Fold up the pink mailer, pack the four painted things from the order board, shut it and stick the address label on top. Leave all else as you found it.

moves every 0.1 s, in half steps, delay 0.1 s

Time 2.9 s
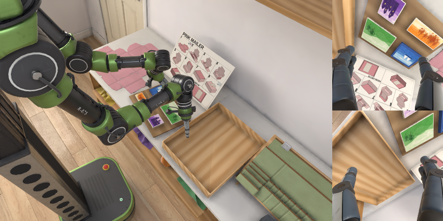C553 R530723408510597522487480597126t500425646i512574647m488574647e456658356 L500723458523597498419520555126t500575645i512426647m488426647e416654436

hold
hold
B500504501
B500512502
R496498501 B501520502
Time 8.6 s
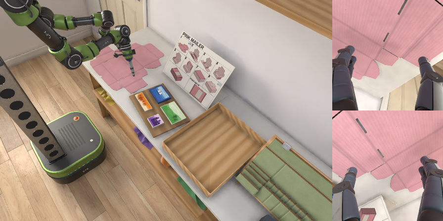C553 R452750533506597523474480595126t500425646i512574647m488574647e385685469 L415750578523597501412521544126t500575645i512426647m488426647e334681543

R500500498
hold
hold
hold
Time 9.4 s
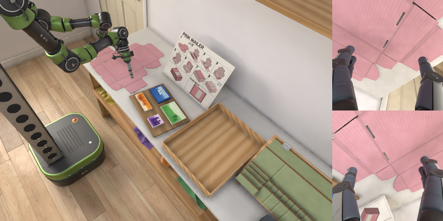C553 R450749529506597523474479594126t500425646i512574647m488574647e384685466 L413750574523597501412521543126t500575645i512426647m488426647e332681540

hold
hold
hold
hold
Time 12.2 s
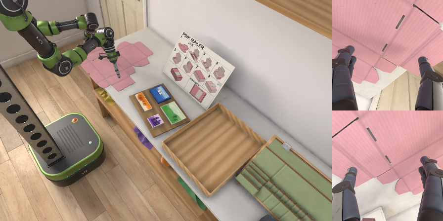C553 R429753532507597523475479594126t500425646i512574647m488574647e376687462 L392753577524597501413521544126t500575646i512426647m488426647e314688536

hold
hold
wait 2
R500500498
hold
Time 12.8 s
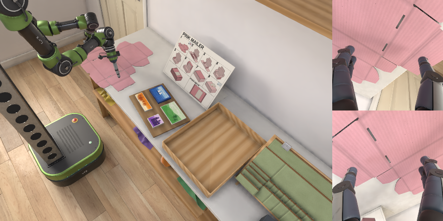C553 R429753533507597523475479595126t500425646i512574647m488574647e376687462 L392753577524597501413521544126t500575646i512426647m488426647e314687536

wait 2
R513494492513494508500t500504500i500496500m500496500 L498494512491506491500t500496500i500504500m500504500
R526490486524488516500t500512500i500488500m500488500 L496490526481512481500t500488500i500512500m500512500
R538486480533484521500 L492488537474518472500t500488500i500512500m500512500
R540486478537482522500t500510499i500489499m500489499 L490486541470520469500t500489500i500511500m500511500
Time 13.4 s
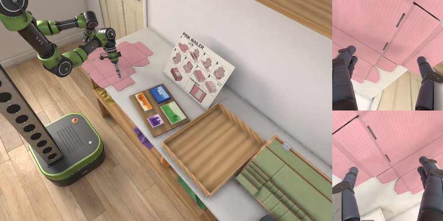C553 R431752532502596528473473593122t500430646i512569647m488569647e376688460 L393752579528596496415527545122t500570646i512431647m488431647e313688537

R540484478537480520500t500510499i500490499m500490499 L490486541470520469500t500489500i500511500m500511500
R540486478537480520500t500511500i500489500m500489500 L492486541470518469500t500489500i500511500m500511500
R542484480537482522500t500512500i500488500m500488500 L492486541471518467500t500489500i500511500m500511500
R543486482537482522500t500512500i500487500m500487500 L493486543471518467500t500490500i500511500m500511500
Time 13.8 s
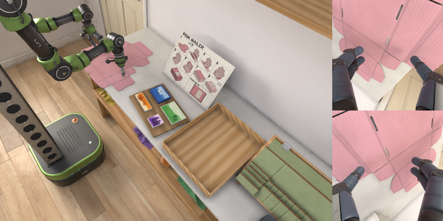C553 R437750529486587547468451581094t500444645i512555646m488555646e377688456 L392750585542587476427549548093t500556646i512445647m488445647e309688539

R545488485537482522500t500512500i500488500m500488500 L495490546470520469500t500489500i500511500m500511500
R551494488535482520500t500512500i500488500m500488500 L502494549472518469500t500489500i500511500m500511500
R566508508530486517500t500512500i500488500m500488500 L525508559478514474500t500489500i500512500m500512500
R575522528522490512500t500512500i500488500m500488500 L545522564485510481500t500489500i500512500m500512500
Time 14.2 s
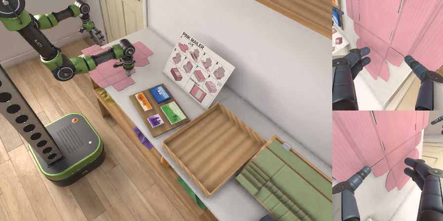C553 R444748527469573562468431565065t500458646i512541647m488541647e383687456 L392749592553573456443569545068t500543646i512458647m488458647e311687545

R558522529513494508500t500512500i500488500m500488500 L541522549492506489500t500488500i500512500m500512500
Rt500507498i500495499m500495499 L524512528t500496499i500503499m500503499
Rt500503500i500498500m500498500 L507504509t500486497i500511498m500511498
Rt500506498i500495499m500495499 L498498500t500497499i500502499m500502499
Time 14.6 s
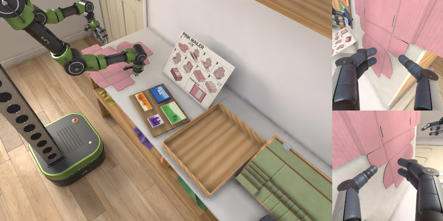C553 R454751531462564567470423556039t500471645i512528646m488528646e396683461 L398752600557564449451577542043t500531646i512470647m488470647e318683556

Rt500516495i500487497m500487497 Lt500487497i500510498m500510498
Rt500503500i500497500m500497500 Lt500502501i500500501m500500501
R500512502t500497502i500502501m500502501 L500510500t500494499i500505500m500505500
R501532506t500492503 L502530500t500505502i500497501m500497501
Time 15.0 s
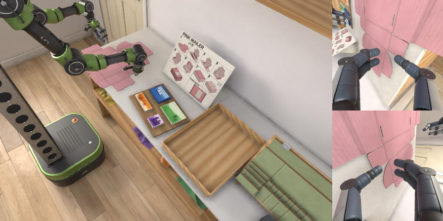C553 R454751531462564567470423556021t500482642i512520645m488520645e396683461 L398752600557564449451577542027t500521644i512477645m488477645e319682556

R499546506 L502542498
R499546504500500498500 L501542496
R497536504 L501534496
R495526503 L501524492
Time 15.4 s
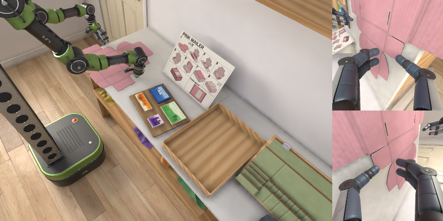C553 R454756532462564567470423556033t500474645i512525646m488525646e398682463 L399757600557564449451577542032t500525645i512475646m488475646e320682558

R493516507 L505516491
R488506512 L508508485
R487500516 L513504484
R485498516 L513500482
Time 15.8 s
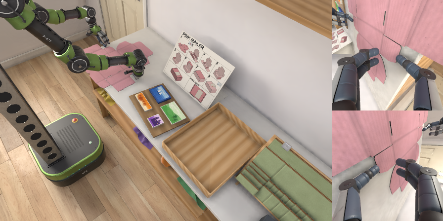C553 R454761533462564567469423556034t500474645i512525646m488525646e398681464 L400761599557564449451577542034t500526646i512475646m488475646e321681558

R486492514 L511494483
R486484514 L511484483498500500500
R486476512t500504500 L511474483
R486466514t500507500 L511466481t500494499
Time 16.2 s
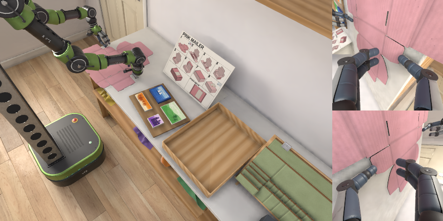C553 R453759535463565566468424557040t500468646i512525646m488525646e397682464 L401760598557565450451576543040t500532646i512475646m488475646e321681557

R483462516t500510499 L513462480t500490499
R479460519t500513499 L514462474t500487498
R479470519t500515498 L516468474t500484498
R481484517t500517498 Lt500483497
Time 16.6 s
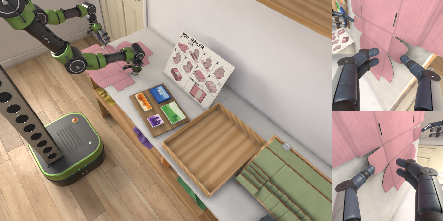C553 R452753536464566566468425558043t500464646i512525646m488525646e395683463 L402754597556566451450575543044t500536646i512475646m488475646e320682555

R489502508t500516498 L506502485t500483498
R498518498t500511499 L498518500
R512532486t500502500 L488530514t500498501
R522542477t500496502 L480540523t500505503
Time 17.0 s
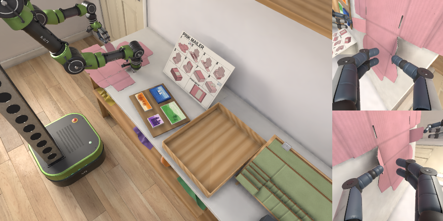C553 R451751537463566566468424557023t500484643i512525646m488525646e395683463 L402752595556566450450575543023t500515642i512475646m488475646e320682555

R520538477t500492503 L480538521t500508504
R513526484t500492503 L488526512t500510504
R504510490t500493502 Lt500508502
Rt500495501 Lt500506501
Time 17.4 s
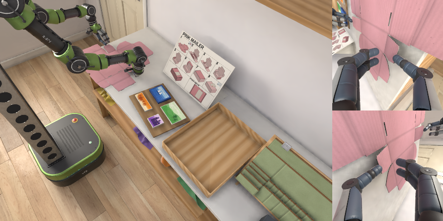C553 R454757534462564567469423556029t500479645i512525646m488525646e398682463 L400758599557564449451577542029t500521645i512475646m488475646e321682558

Rt500496500 Lt500503500
L496498497
R498498498
R491486495
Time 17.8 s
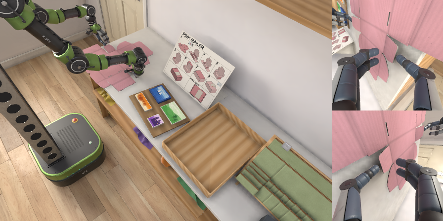C553 R454757533463564567469423556034t500474646i512525646m488525646e398682463 L400758599557564449451577542034t500526646i512475646m488475646e320682558

R479470491498502500500
R461454488494502497500
R446446494491504495500
R425460515485506492500
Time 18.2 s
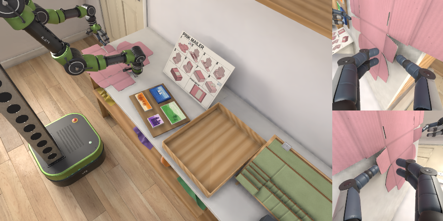C553 R452754532463565566469424558035t500473646i512525646m488525646e394684461 L400758599557564449451577542035t500526646i512475646m488475646e320682558

R408478542479510491500
R395498563475512490500
R390510570474512488500 L500500500
R399526563476512488500 L500510500
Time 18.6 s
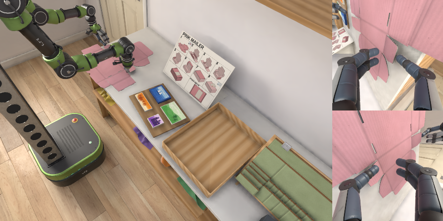C553 R438749537470574560469433567035t500473646i512525646m488525646e383687459 L399758599557564449451577542035t500526646i512475646m488475646e320682558

R415540553479510491500 L502518498
R442554537485508494500 L507518491
R464560523490504496500 L515512482
R482554511494502497500 L520504473
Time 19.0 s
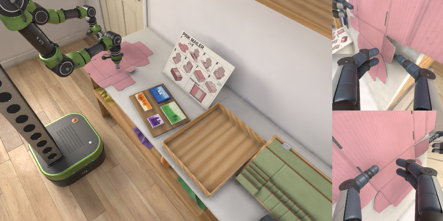C553 R424756546479583552469444577035t500473646i512525646m488525646e378687462 L400760599557564449451577542035t500526646i512475646m488475646e321681558

R493542505 L523496467
R496526501 L524478465
L524462465
Rt500492502 L531450460
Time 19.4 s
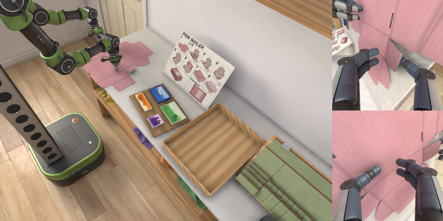C553 R422762548481585549469447579029t500479643i512525646m488525646e379686464 L404760594557564449451577542035t500526646i512475646m488475646e322681556

R495512503500500502500t500490503 L538450453t500500499
Rt500488504 L545462444
Rt500487504 L548480441
Rt500486505 L548504441
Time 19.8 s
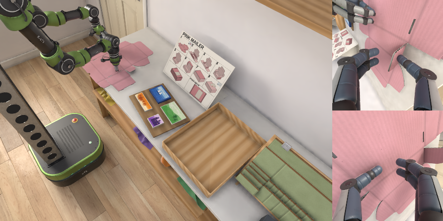C553 R422763548481585549470448580028t500480643i512525646m488525646e379686465 L409752587557565449451576542036t500528646i512475646m488475646e322683552

Rt500484505 L543522444t500498499
Rt500483505 L538536453t500498500
Rt500482505 L530542462t500498500
Rt500481505 L520542477
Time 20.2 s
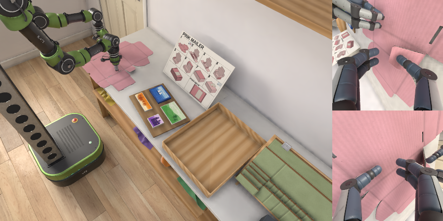C553 R422762548481585549470448580029t500479644i512525646m488525646e379686465 L417755578557564449451576542035t500527645i512475646m488475646e325682550

Rt500481505 L512536486
Rt500480504 L503524494
Rt500479504 L498510498t500503501
Rt500479504 L493482507t500507502
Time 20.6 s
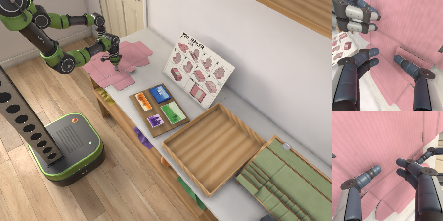C553 R422762548481585549469448580030t500478645i512525646m488525646e379686465 L419760575557564449451577542029t500521643i512475646m488475646e328681551

Rt500478504 L483456518t500509503
Rt500477504 L468440537t500508503
Rt500476504 L456438550t500505502
Rt500475503 L450442559
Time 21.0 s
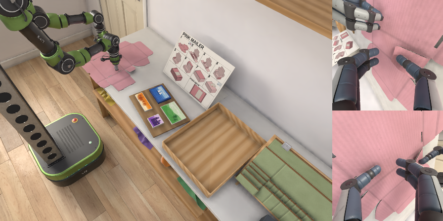C553 R422762548481585549470448580030t500478645i512525646m488525646e379686465 L417755577557564449451576542036t500527646i512475646m488475646e325682550

Rt500475503 L452450559t500499499
Rt500474503 L467464545t500497499
Rt500474503
Rt500474503
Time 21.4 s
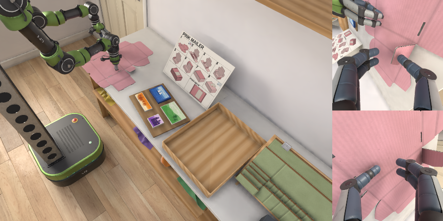C553 R422761548481585549470448580032t500476645i512525646m488525646e379686465 L409746587557564449451577542037t500528646i512475646m488475646e321683551

Rt500473503 L500498502
hold
Rt500472502
hold
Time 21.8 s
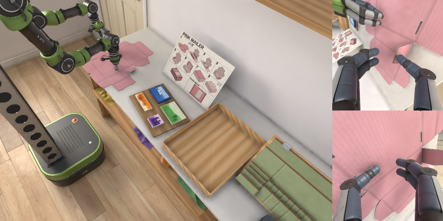C553 R422761548481585549470448580032t500476645i512525646m488525646e379686465 L408746588557564449451577542035t500527646i512475646m488475646e321683552

Rt500471502
R497522495 L504502501
hold
hold
hold
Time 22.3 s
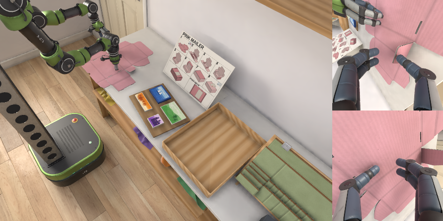C553 R422761549481585549470448579033t500475645i512525646m488525646e379686465 L409746588557564449451577542035t500527646i512475646m488475646e321683552

Rt500472502
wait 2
L470482485500484500500
L440466470500468500500
Rt500471502 L422466455500458500500
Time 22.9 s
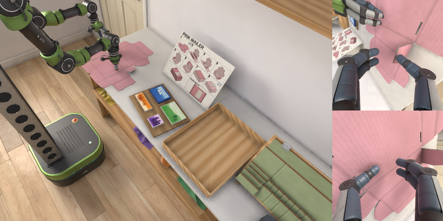C553 R422761549481585549470448580033t500475645i512525646m488525646e379686465 L407744587559564452449577540035t500527646i512475646m488475646e320684551

L425476450500454500500
L434490445498454500500
L440500444498454500500
L446508443498454500500
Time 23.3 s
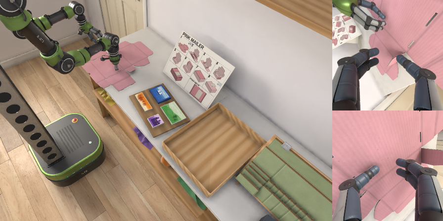C553 R422761549481585549469447579034t500474645i512525646m488525646e379686465 L394741580570564469441576525035t500527646i512475646m488475646e303689536

L450514444500454500500
L452516444500454500500
L454518442500454500500
L459518439500454500500
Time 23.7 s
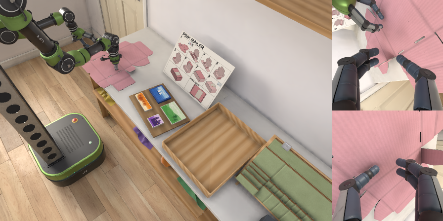C553 R422761549481585549469447579034t500474645i512525646m488525646e379686465 L386743571576564488436576509035t500527646i512475646m488475646e288689524

L463518438500454500500
L467518436498454498500
L470518435498452498500
L472518433498452500500
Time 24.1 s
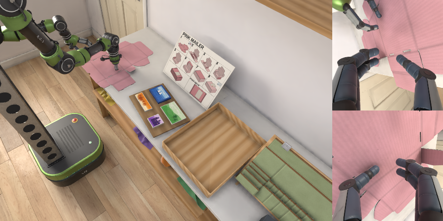C553 R422761549481585549469447579034t500474645i512525646m488525646e379686465 L379746561576564509436577491035t500527646i512475646m488475646e274687518

Rt500472502 L472520431500454500500
L474520431500454500500
L474522431500454500500
L476528432498454500500
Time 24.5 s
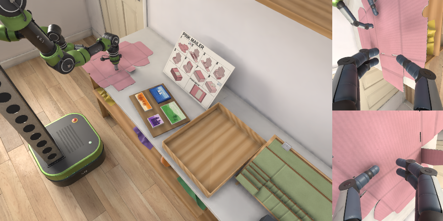C553 R422761549481585549469447579034t500474645i512525646m488525646e379686465 L374749549571564529441577475035t500527646i512475646m488475646e263684523

L476538433498454500500
L480558444498462500500
L486574459500472500500
L494576475
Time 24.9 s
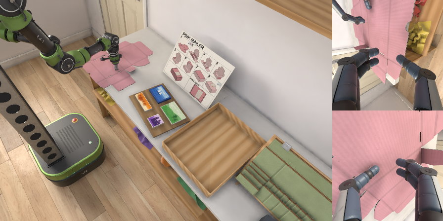C553 R422761549481585549469447579034t500474645i512525646m488525646e379686465 L370756539562564545449577461035t500527646i512475646m488475646e263684534

L498566488
L501542496
L500522498
hold
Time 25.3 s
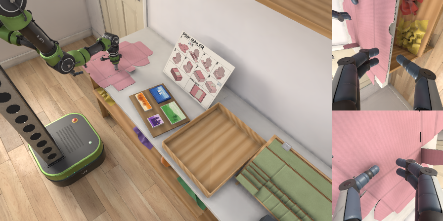C553 R422761549481585549469447579034t500474645i512525646m488525646e379686465 L369766537560564549451577459035t500527646i512475646m488475646e268685536

Rt500473502
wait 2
Rt500473503 L512500514
L522502528
L531502533
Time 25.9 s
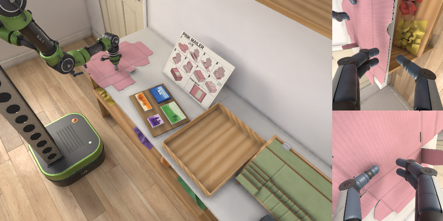C553 R422761549481585549469447579034t500474645i512525646m488525646e379686465 L370766537560564548451577459035t500527646i512475646m488475646e268685536

L532498529
L525488520
L514478512
L507470505
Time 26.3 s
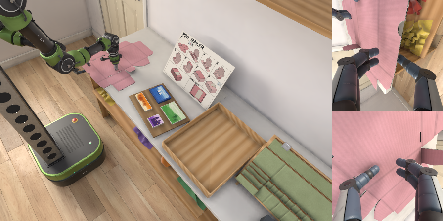C553 R422761549481585549469447579034t500474645i512525646m488525646e379686465 L374766542560564548451577459035t500527646i512475646m488475646e270686532

L506466503t500499499
L509466507
L515464510t500497499
L524460516
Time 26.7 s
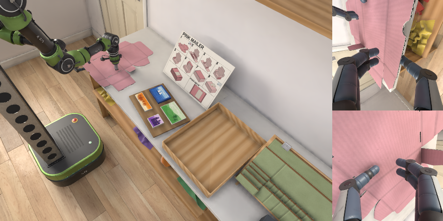C553 R422761549481585549469447579034t500474645i512525646m488525646e379686465 L375761543560564548451577459038t500529646i512475646m488475646e270686532

Rt500472502 L533454523t500494499
L542454531t500492498
L551458538t500491498
L558470543t500491498
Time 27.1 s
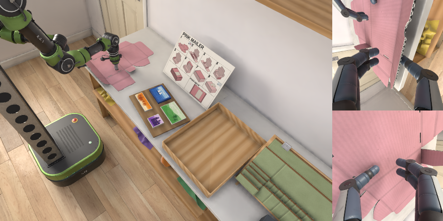C553 R422761549481585549469447579034t500474645i512525646m488525646e380686465 L378754546560564548450576459039t500531646i512475646m488475646e271687530

L560484546t500492499
L558500543t500492499
L553510539
L540514529
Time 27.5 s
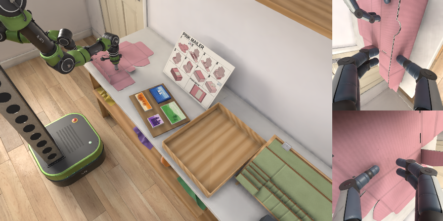C553 R422761549481585549469447579034t500474645i512525646m488525646e380686465 L387751553560565548450576459035t500527645i512475646m488475646e279688528

L529514519
Lt500497500
Lt500499500
L506504503t500501501
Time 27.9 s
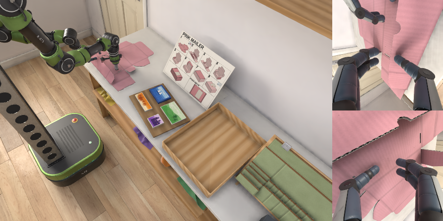C553 R422761549481585549469447579034t500474645i512525646m488525646e380686465 L392752557560564548451577459030t500522644i512475646m488475646e284689528

L502500500t500502501
Rt500471502 L487492490t500503501
L471484477t500503501
L453488462t500504501
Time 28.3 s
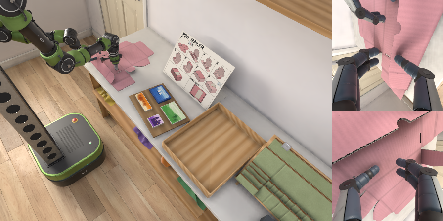C553 R422761549481585549469447579034t500474645i512525646m488525646e380686465 L392752557560564548451577459031t500522645i512475646m488475646e283689528

L442494455t500504501
L437506450t500504500
L436514458498502502500t500503500
L423518488487506506500t500501500
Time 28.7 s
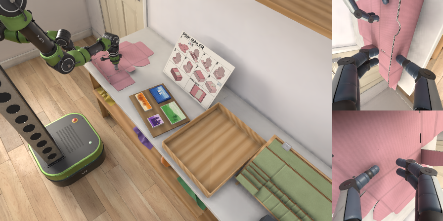C553 R422761549481585549469447579034t500474645i512525646m488525646e380686465 L383750550560564548451577459035t500526646i512475646m488475646e274687529

L406518522476512512500t500499500
L396516546467516515500
L396516555463516516500
L415516551461516516500
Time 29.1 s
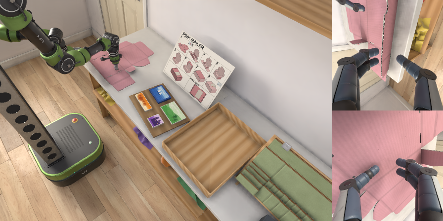C553 R422761549481585549469447579034t500474645i512525646m488525646e380686465 L368753551558572538444569454035t500527646i512475646m488475646e263684524

L434518546459514516500
Rt500471502 L450522545459514516500
L461522544461512514500
L474518534472510510500
